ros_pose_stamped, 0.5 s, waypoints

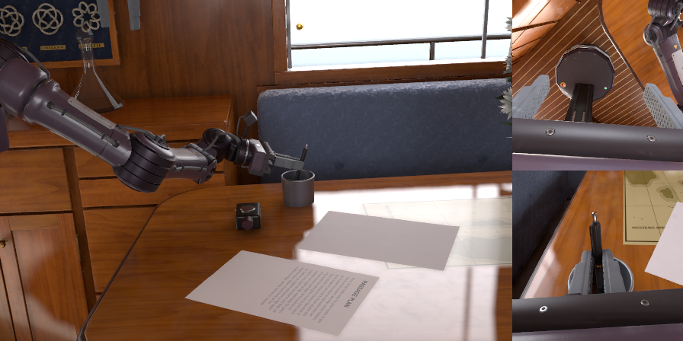R 708 -353 96, 77 -56 -31, -59 -81 0, 11. L 438 -73 448, 0 0 -100, 0 -100 0, 110. Camera -375 -1351 595, 65 69 -33, 71 -70 -5
right_pose: {position: {x: 0.7084, y: -0.3532, z: 0.0962}, orientation: {x: 0.770, y: -0.251, z: 0.558, w: 0.180}}
right_gripper: {position: 0.0110}
left_pose: {position: {x: 0.4378, y: -0.0728, z: 0.4484}, orientation: {x: -1.000, y: 0.000, z: 0.001, w: 0.001}}
left_gripper: {position: 0.1100}

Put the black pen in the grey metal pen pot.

right_pose: {position: {x: 0.7082, y: -0.3534, z: 0.0959}, orientation: {x: 0.769, y: -0.252, z: 0.559, w: 0.180}}
right_gripper: {position: 0.0340}
left_pose: {position: {x: 0.4377, y: -0.0728, z: 0.4485}, orientation: {x: -1.000, y: 0.000, z: 0.001, w: 0.000}}
